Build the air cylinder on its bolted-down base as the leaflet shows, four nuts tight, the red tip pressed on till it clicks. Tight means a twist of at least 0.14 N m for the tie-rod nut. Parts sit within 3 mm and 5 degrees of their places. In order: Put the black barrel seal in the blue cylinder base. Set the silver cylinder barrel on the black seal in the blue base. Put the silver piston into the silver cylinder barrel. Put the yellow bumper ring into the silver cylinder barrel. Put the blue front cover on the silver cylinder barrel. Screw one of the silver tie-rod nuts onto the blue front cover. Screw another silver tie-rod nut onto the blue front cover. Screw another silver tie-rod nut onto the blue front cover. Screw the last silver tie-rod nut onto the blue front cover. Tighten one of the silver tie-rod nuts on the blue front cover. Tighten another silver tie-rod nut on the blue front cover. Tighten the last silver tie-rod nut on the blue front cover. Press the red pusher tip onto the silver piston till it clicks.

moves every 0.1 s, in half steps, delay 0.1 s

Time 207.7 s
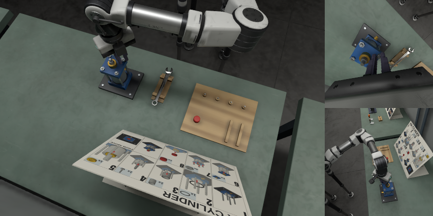C570 R459655349499600500595501531012e548612342

R498500501500612500500
R498500501500612500500
R498500501500612500500e499492502
R499500502500614500500
R499500502500614500500e498502499
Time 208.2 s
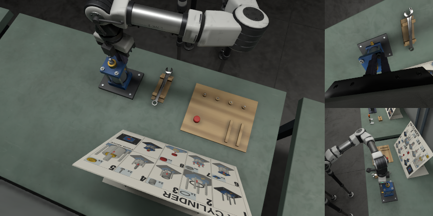C570 R458655349499600500577501436012e548611342

R499500502501614498500
R499500502500606500500
R500500500500568500500
hold
R500500500500504500500
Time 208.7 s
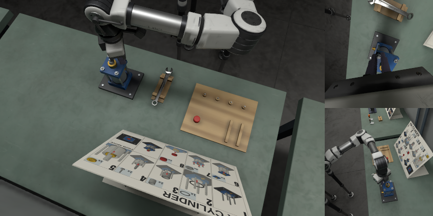C570 R458655349500600500517500401012e547614342

hold
R500500500500500500514
R500500500500500500508
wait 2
R500500500500492500500
R500500500500454500500
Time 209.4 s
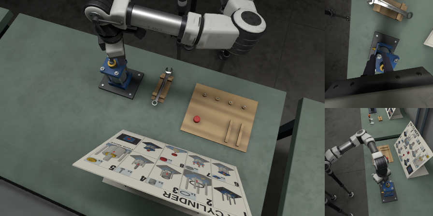C570 R458655349499600500517500401020e547614342

R500500500500414500500
R500500500500392500500
R500500500500388500500
R500500500500388500500
R500500500500388500500
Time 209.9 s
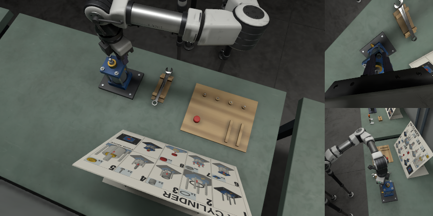C570 R458655349500600500577500436020e548610343

R500500500500386500500
R500500500502386501500
R500500500501388502500
R500500500499388502500
R500500500500388500500
